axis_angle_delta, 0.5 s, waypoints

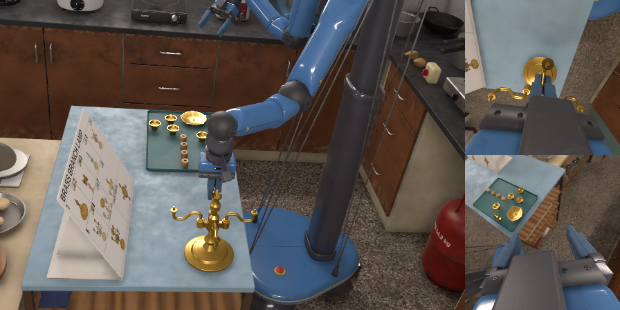R 417 -362 264, 55 50 -67, 67 -74 0, 94. L 464 566 170, 0 -4 -100, -100 2 0, 7. Base. Camera 640 1757 1126, -15 -81 -56, -99 10 12

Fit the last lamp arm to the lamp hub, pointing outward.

right position: 0.0 0.0 0.0
left position: -0.1 0.0 -1.2; rotation: -0.04 0.06 1.00 0.5; gripper: 0.5
base: 0.0 0.0 0.0
